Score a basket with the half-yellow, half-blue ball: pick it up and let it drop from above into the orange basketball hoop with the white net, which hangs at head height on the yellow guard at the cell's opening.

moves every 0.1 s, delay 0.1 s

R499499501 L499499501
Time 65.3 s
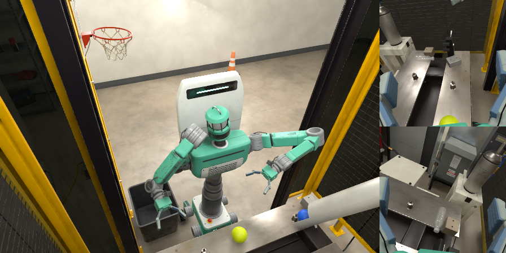C539 R480779407548522415415488449116e507709486 L589775460417522449446491584116e699762542

L497504500500501497500
L493513499500502493500
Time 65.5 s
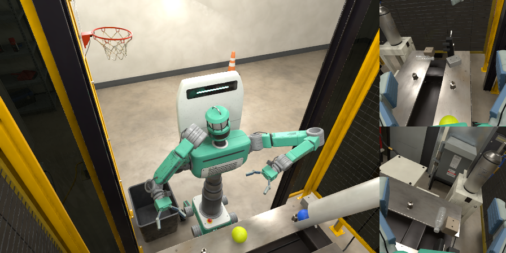C539 R480779407548522415415488449116e507709486 L589775460417522449446491584116e699762542

L491525495500503490500
L490534492500503487500
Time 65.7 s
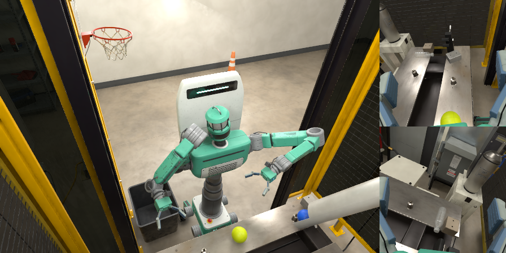C539 R480778407548522415415488449116e507709486 L587780460418527450447495585116e698761540

L490542491501504485500
L491547490501505483500
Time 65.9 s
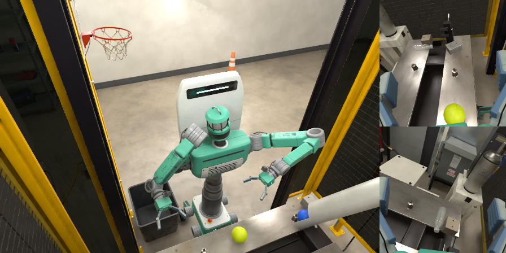C539 R480779407548522415415488449116e507709486 L585788458419536453449500586116e696759535

L492550491501505482500e479481470
L492549492501504482500e473474470
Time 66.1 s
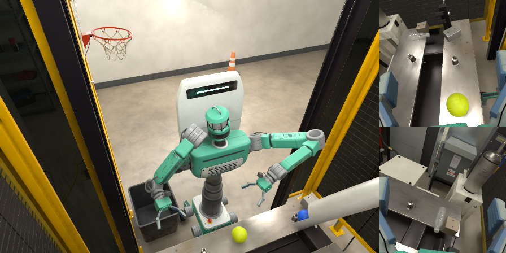C539 R480779407548522415415488449116e507709486 L583800455423546456454506588116e693757529

L493548494501504482500e469474469
L494549495501505482500e463474468
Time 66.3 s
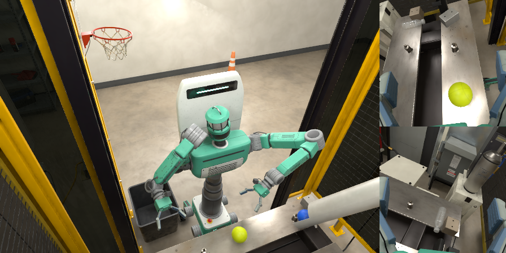C539 R480779407548522415415488449116e507709486 L582811453428556459458511590116e687751523

L496548496501505482500e459476468
L497548498501504482500e463488467
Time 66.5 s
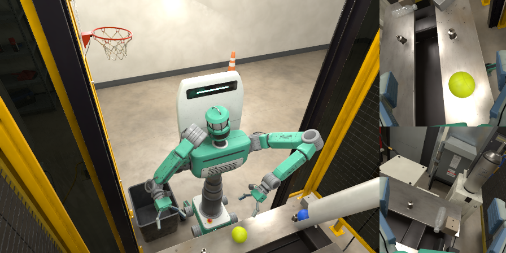C539 R480779407548522415415488449116e507709486 L581822452435566463464516592116e679746516

L498547499500504482500e470503466
L499547500500505482500e475511467
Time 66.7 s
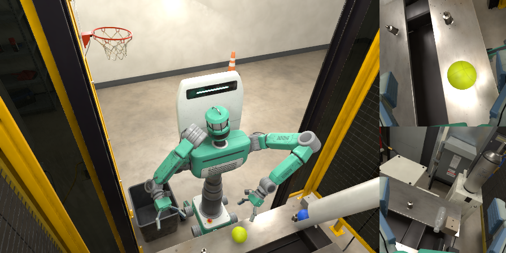C539 R480779407548522415415488449116e507709486 L580833451443574465469520593116e671743509

L500545502501505482500e476514469
L501544503501504482500e474515470
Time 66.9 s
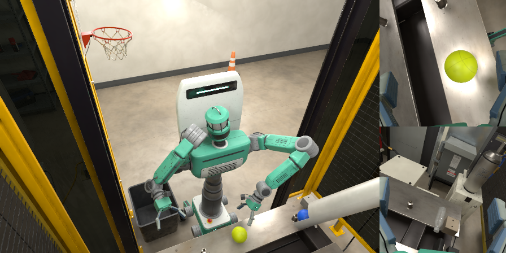C539 R480779407548522415415488449116e507709486 L580844451452582467476524594116e665745501

L501541505500504483500
L502538506500504484500
